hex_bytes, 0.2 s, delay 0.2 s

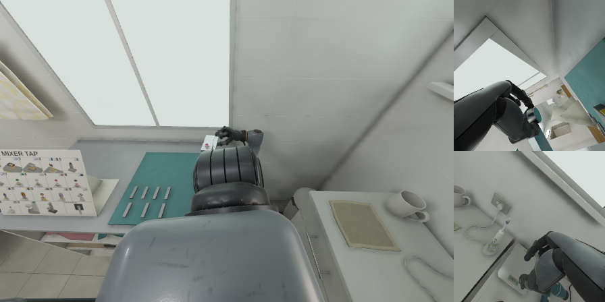R 519 391 -172, 0 100 0, 100 0 0, 15, tips 17 25 123, 25 68 125, 6 44 75, -13 40 66. L -60 528 583, -79 -1 -61, 60 19 -78, 13, tips 17 -25 123, 25 -66 125, 6 -44 66, -13 -41 58. Base. Head 85 46. Camera 682, 0 72 69, 100 0 0

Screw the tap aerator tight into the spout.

800800800800800800D8680080080080080080080080080080080080080980080084D8087F6D5680182B8028007E4801800800800800800800800800800800800
